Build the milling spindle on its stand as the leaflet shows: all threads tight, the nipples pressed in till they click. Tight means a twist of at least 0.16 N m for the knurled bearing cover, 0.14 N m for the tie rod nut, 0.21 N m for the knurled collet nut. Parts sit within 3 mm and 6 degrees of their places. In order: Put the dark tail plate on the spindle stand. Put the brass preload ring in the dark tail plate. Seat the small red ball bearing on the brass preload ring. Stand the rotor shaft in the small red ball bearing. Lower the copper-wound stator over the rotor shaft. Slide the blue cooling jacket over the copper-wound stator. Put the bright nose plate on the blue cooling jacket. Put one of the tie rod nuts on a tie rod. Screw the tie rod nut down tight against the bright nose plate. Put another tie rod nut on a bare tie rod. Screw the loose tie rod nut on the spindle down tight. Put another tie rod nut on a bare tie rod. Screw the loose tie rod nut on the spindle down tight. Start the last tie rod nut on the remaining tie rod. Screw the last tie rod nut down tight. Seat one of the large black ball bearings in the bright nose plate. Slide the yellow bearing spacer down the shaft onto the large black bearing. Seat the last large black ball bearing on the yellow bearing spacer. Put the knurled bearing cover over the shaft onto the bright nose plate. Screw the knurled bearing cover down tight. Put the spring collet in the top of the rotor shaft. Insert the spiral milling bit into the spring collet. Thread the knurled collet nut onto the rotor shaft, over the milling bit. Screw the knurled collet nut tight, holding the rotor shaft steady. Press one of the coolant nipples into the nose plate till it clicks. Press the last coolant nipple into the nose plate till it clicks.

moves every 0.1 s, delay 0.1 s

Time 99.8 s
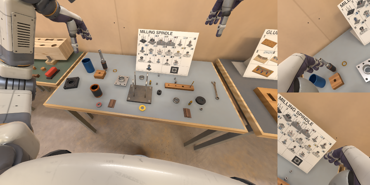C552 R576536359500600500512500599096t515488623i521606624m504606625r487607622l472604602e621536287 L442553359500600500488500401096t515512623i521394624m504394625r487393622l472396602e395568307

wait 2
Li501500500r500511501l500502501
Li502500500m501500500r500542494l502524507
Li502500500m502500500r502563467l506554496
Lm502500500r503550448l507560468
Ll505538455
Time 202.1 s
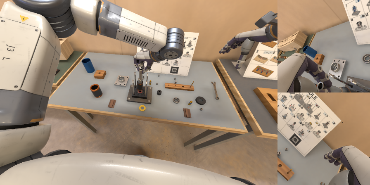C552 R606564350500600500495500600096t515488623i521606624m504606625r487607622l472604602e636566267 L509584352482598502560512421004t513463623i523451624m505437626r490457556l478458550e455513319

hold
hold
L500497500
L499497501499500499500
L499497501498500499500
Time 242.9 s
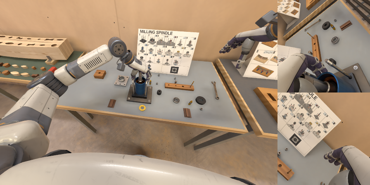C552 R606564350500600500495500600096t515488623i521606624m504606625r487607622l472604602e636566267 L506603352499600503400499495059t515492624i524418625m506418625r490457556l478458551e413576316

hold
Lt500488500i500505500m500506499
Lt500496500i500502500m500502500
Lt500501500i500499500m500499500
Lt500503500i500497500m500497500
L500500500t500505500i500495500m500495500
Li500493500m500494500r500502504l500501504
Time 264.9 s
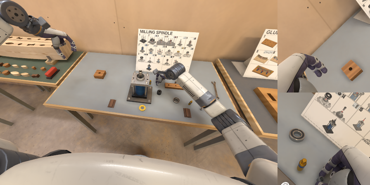C552 R537633376483599498489500599001t515535624i516558625m506544573r490540565l479539559e598601287 L408572374500600500471500404061t515491624i524416625m506415625r490460566l478461560e372550279

Rm500500497r500500497l501501497
Rm500500497r500500497l501500497
Rt502514495i502486495m500500497r500500497l500500498
Rm500500497r500500497l500500498
hold
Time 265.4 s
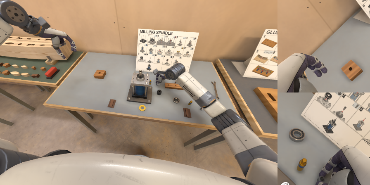C552 R537633376483599498489500599001t515535624i516558625m507544569r490540560l479539555e598601287 L408572374500600500471500404061t515491624i524416625m506415625r490460566l478461560e372550279

Rm500500497r500501497l500501498
hold
R500499500m500500497l500501498
R500496500
R500490500m500501498r499501499l500501499
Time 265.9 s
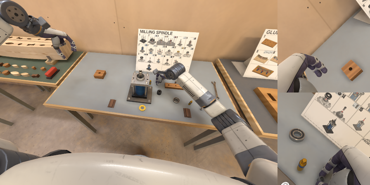C552 R537633376483599498489500599001t515536624i516558625m507544565r490541557l478541552e598601287 L408572374500600500471500404061t515491624i524416625m506415625r490460566l478461560e372550279

R500482500
R500478500
R500480501m500500499r500502499
R500487500
hold
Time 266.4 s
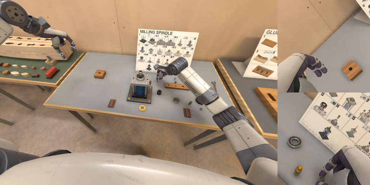C552 R537624376483599498489500599001t515536624i516558625m507545563r490543556l478542551e599598289 L408572374500600500471500404061t515491624i524416625m507415625r490460566l478461560e372550279

hold
R500500500
hold
R499497500500498500500
R498492499500495500500
R496486497501492500500
R493479494501488501500
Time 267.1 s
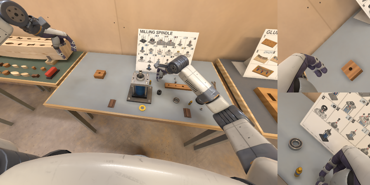C552 R537622376483599497485500599001t515536624i516558625m507545563r490543556l478542551e599596290 L408572374500600500471500404061t515491624i524416625m506415625r490460566l478461560e372550279

R491474493501484501500
R489471491501482500500
R487472489500481500500
R485472488500481500500
R484473488500481501500
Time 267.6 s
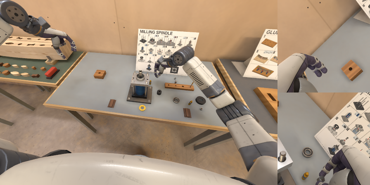C552 R532609371484599494459498591001t515536624i516558625m507545563r490543556l478542551e600591293 L408572374500600500471500404061t515491624i524416625m507415625r490460566l478461560e372550279

R484474488501481501500
R483474487501481501500
R482475486500481501500
R482478486500482501500t503514496
R482482487500483501500
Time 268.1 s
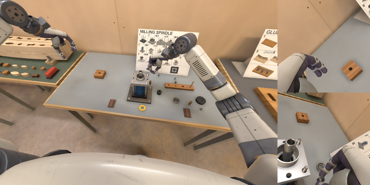C552 R523595364486598490430497572001t515536624i516558625m507545563r490543556l478542551e597585298 L408572374500600500471500404061t515491624i524416625m506415625r490460566l478461560e372550279

R485489488500485500500
R489495492500489500500
R494500495500494500500
hold
hold
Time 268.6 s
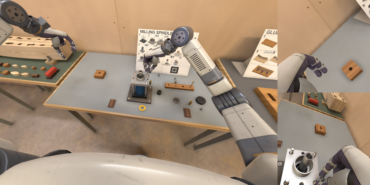C552 R517590359488598488416496554001t516535624i516558625m507545563r490543556l478542551e593582302 L408572374500600500471500404061t515491624i524416625m506415625r490460566l478461560e372550279

hold
R499502500
R499504500500500499500
R499507500
R500509500
R500510500500502500500
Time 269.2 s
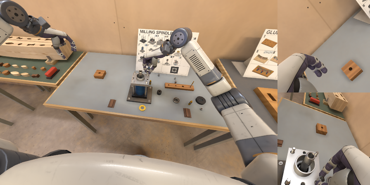C552 R516591359489599488416497553001t516535624i516558625m507545563r490543556l478542551e593583301 L408572374500600500471500404061t515491624i524416625m506415625r490460566l478461560e372550279

R500508500500504500500
R500504500500510500500
R500502499500515500500e508501495
R500502500500516500500
R500502500500513500500
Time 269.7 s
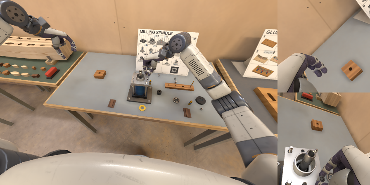C552 R516595359487599489423497564001t515535624i516558625m507545563r490543556l478542551e595585300 L408572374500600500471500404061t515491624i524416625m506415625r490460566l478461560e372550279

R500502500500508500500
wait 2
Rt501510497i502490497
Rt500504499i500496499
Rt500499500i500501500
Rt500497500i499503500
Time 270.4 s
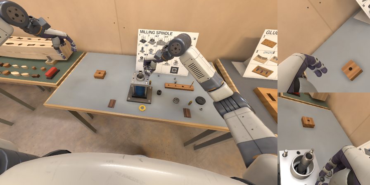C552 R516595359485599491432497573002t515535624i516559626m507545563r490543556l478542551e596586299 L408573374500600500471500404061t515491624i524416625m506415625r490460566l478461560e372550279

Rt500496500i499504500
Ri500503500
Rm500500502r500499501l500499501
Rr500499502
Rm500499507r500498506l501498505
Rm500497506r500499504l501499504
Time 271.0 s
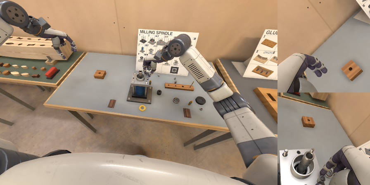C552 R516595359486599491432497573008t515531625i516563626m507545564r490542557l478541552e596586299 L408573374500600500471500404061t515491624i524416625m506415625r490460566l478461560e372550279

R501500499m499499507r500497504l501498504
R505499494498500499500m499500505r500499505l500500504
R509499491497500498500
R511499500l500500502
R510500511m500500501
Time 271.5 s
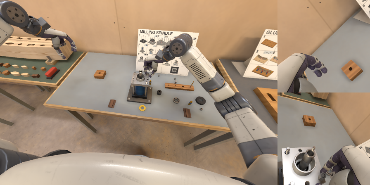C552 R518595357487599489432499573010t515531625i515568627m506543573r490540565l478539558e597585298 L408573374500600500471500404061t515491624i524416625m506415625r490460566l478461560e372550279

R497501515i500492498
R481500511
R476500499i500499500
R485500488i500501500
R502500483t505505499
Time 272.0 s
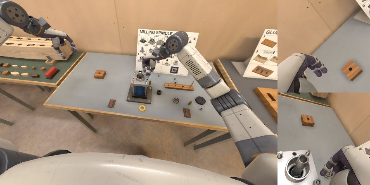C552 R515595361488599488432500573012t511526625i515562625m506543574r490540566l478539559e593584301 L408573374500600500471500404061t515491624i524416625m506415625r490460566l478461560e372550279

R519500488t505507499
R523500501t501502499
R516501513
R499501517499500500500t499499500i499493499
R481500512i500495499
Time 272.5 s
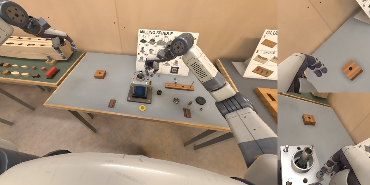C552 R520595359487599489432500573009t516531624i515567626m506543574r490540566l478539559e598585298 L408573374500600500471500404061t515491624i524416625m506415625r490460566l478461560e372550279

R476500498i500499500
R485500487
R502500483t505505500
R519500488t505507499
R523500501t502502500
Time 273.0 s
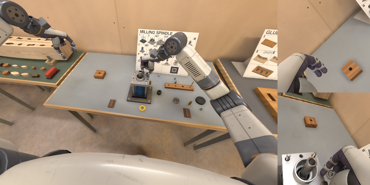C552 R514595358487598488432500573009t514529624i515563625m506543574r490540566l478539559e594585300 L408573374500600500471500404061t515491624i524416625m506415625r490460566l478461560e372550279

R516500513t499500500
R498501516t499499500i500493498
R480500511i500495499
R476500499i500499500
R485500488
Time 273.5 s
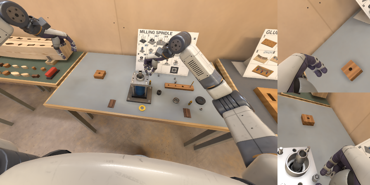C552 R516595362487598488432500573008t515530624i515563625m506543574r490540566l478539559e593584300 L408573374500600500471500404061t515491624i524416625m507415625r490460566l478461560e372550279

R502500483t505505500
R518500488t505507499
R523500501t502502500
R516501512t500501500
R498501515t499499500i500493499
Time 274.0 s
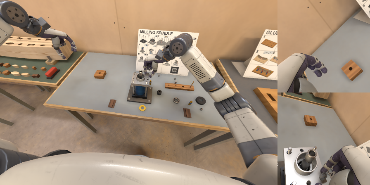C552 R519595357487598489432499573010t516531624i515569626m506543574r490540566l478539559e597586298 L408573374500600500471500404061t515491624i524416625m506415625r490460566l478461560e372550279

R480500511
R476499499i500499500
R485500488
R502501484t505505500
R519501488t505507500
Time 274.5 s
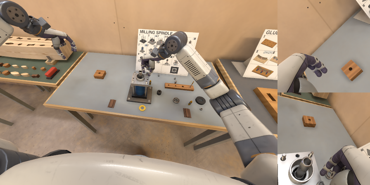C552 R513595359487598488432500573013t512525625i515563626m506543574r490540566l478539559e592585301 L408573374500600500471500404061t515491624i524416625m507415625r490460566l478461560e372550279

R524500501t501502500
R516500512
R499501516
R481500512i500495499
R476500499i500499500
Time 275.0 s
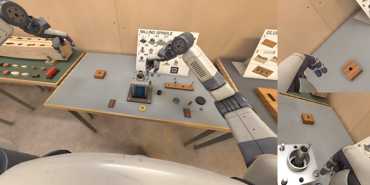C552 R519595361487598488432500573008t515531625i515564626m506543574r490540566l478539559e596585299 L408573374500600500471500404061t515491624i524416625m507415625r490460566l478461560e372550279

R485500487
R502500483
R519500489t504506499e520501490
R523500501t501502500
R518500511
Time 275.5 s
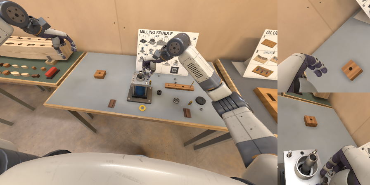C552 R517595357487598488432500573008t515530625i516565626m506543574r490540566l478539559e596585299 L408573374500600500471500404061t515491624i524416625m506415625r490460566l478461560e372550279

R512501512t500499500i500493498
Ri500494498
Ri500499500
hold
hold
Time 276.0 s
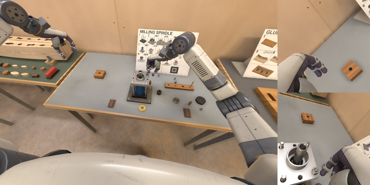C552 R521595360487598488432500573007t515530624i516562625m506543574r490540566l478539559e598584298 L408572374500600500471500404061t515491624i524416625m506415625r490460566l478461560e372550279

hold
R487500505
R475500507
R474500499
R486500488t500501500
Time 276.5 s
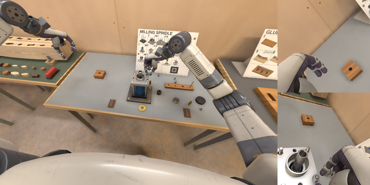C552 R516595362487598488432500573008t515530624i516563626m506543574r490540566l478539559e594584301 L408572374500600500471500404061t515491624i524416625m507415625r490460566l478461560e372550279

R503501483
R519500488t504507499
R523500501t501502500
R516500513
R499501517t499499500i499493498
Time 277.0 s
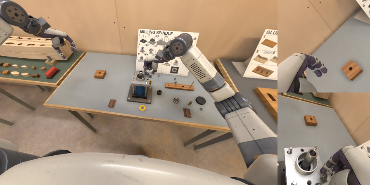C552 R518595357487598488431499573010t516531624i516569627m506543574r490540566l478539559e598585298 L408572374500600500471500404061t515491624i524416625m506415625r490460566l478461560e372550279

R481500512i499494498
R476500499i500499500
R485500487i500501500
R502500483t505505499
R519500488t505507499
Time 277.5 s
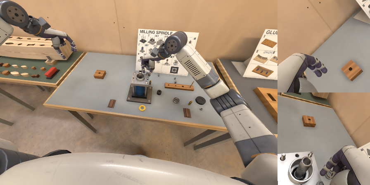C552 R513595359487598488432500573013t511525625i515563625m506543574r490540566l478539559e593584301 L408573374500600500471500404061t515491624i524416625m506415625r490460566l478461560e372550279

R524500501t502502500
R516500512t500500501
R498500516t499499500i500493499
R480500511i500495499
R476500499i500499500
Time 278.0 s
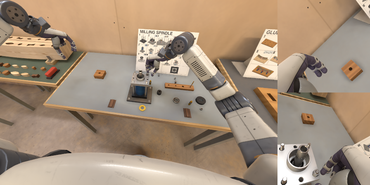C552 R519595361487598488432500573008t515530625i515564625m506543574r490540566l478539559e596584299 L408572374500600500471500404061t515491624i524416625m507415625r490460566l478461560e372550279

R485500488
R502500483t505505500
R518500488t505507499
R523500501t502503500
R516501512t500501500
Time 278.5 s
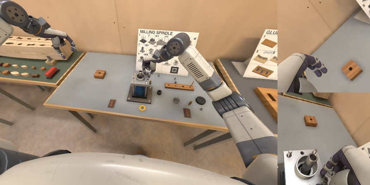C552 R517595357487598488432500573008t515530624i515565626m506543574r490540566l478539559e596585299 L408573374500600500471500404061t515491624i524416625m506415625r490460566l478461560e372550279

R498501515t499499500i500493498
R480500511i500495499
R476499499i500499500
R485500488
R502501484t505505500
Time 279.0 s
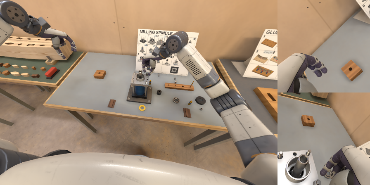C552 R515595361487598488432500573012t511526625i515563625m506543574r490540566l478539559e593584301 L408573374500600500471500404061t515491624i524416625m506415625r490460566l478461560e372550279

R519501488t505507499
R524500501t502502500
R516500512t500501500
R499501517t499499500
R481500512i500495499
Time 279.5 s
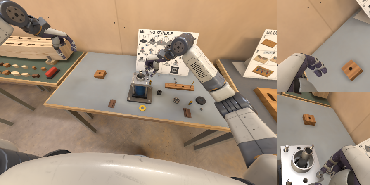C552 R520595359487598488432500573009t516531624i515567626m506543574r490540566l478539559e597585298 L408573374500600500471500404061t515491624i524416625m506415625r490460566l478461560e372550279

R476499499i500499500
R485500487
R502500483t505505500e511502494
R519500488t505507500
R523500501t501502500
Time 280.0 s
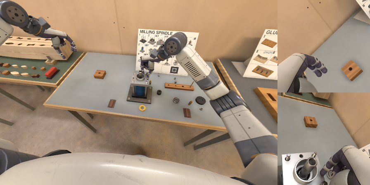C552 R514595358487598488432500573009t514528625i516563626m506543574r490540566l478539559e594585300 L408573374500600500471500404061t515491624i524416625m506415625r490460566l478461560e372550279

R516501512
R498501516
R481500511i500495499
R476500499i500499500
R484500489
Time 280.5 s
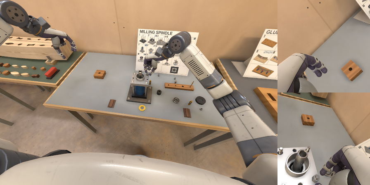C552 R516595361487598488432500573008t515530625i516563626m506543574r490540566l478539559e594584300 L408572374500600500471500404061t515491624i524416625m507415625r490460566l478461560e372550279

R498500490
R511500498t504507499
R513500502t501503499
Rt500501500
hold
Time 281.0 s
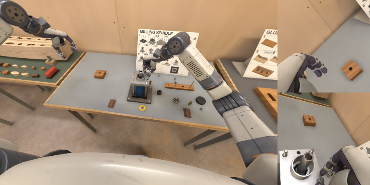C552 R516595359487598488432500573007t516531624i516563626m506543574r490540566l478539559e595584300 L408572374500600500471500404061t515491624i524416625m506415625r490460566l478461560e372550279

Rt499499500
R500500499
R504501494
R508501490
R511500499
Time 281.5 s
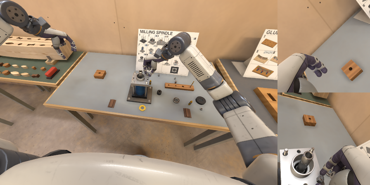C552 R517595358487598488432500573008t515530624i516564626m506543574r490540566l478539559e596585299 L408573374500600500471500404061t515491624i524416625m506415625r490460566l478461560e372550279

R510500510
R497500515i500492498
R480500511i500494498
R476500499i500499499
R485500488i500501500
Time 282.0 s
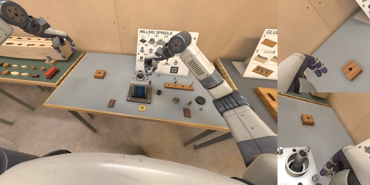C552 R516595362487598488432500573007t515530624i515562625m506543574r490540566l478539559e594584300 L408572374500600500471500404061t515491624i524416625m507415625r490460566l478461560e372550279

R502500483t506505500
R519500488t506507500
R524500501t502502500
R516501513t499500500
R499501517i500493499
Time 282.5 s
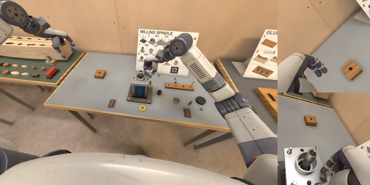C552 R519595357487598488431499573010t516531625i515569626m506543574r490540566l478539559e598585298 L408572374500600500471500404061t515491624i524416625m506415625r490460566l478461560e372550279

R481500512i500495499
R476500498i500499500
R484500487
R502500483t505505499
R519500488t505507499
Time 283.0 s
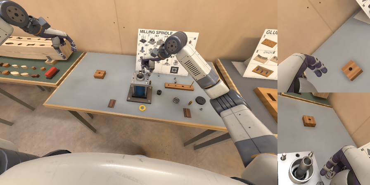C552 R513595359487598488432500573013t511525625i516563625m506543574r490540566l478539559e593585301 L408572374500600500471500404061t515491624i524416625m507415625r490460566l478461560e372550279

R524500501t502502500
R516500513t500500501
R499501517t499499500i499493498
R480500512i500494499
R476500499i500499500
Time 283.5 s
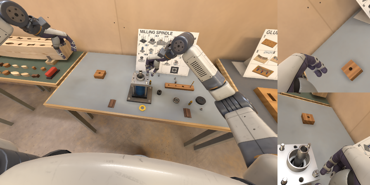C552 R519595361487598488432500573008t515531625i515564625m506543574r490540566l478539559e596585299 L408572374500600500471500404061t515491624i524416625m507415625r490460566l478461560e372550279

R485500487
R502500483t505505499
R519500488t505507499
R523500501t502502500
R516500512t500500501
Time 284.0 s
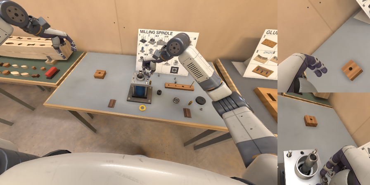C552 R517595357487598488432500573008t515530624i515565626m506543574r490540566l478539559e596586299 L408573374500600500471500404061t515491624i524416625m507415625r490460566l478461560e372550279

R498501516t499499500
R481500512i500494499
R476500499i500499500e488496508
R485500487
R502500483t505505500
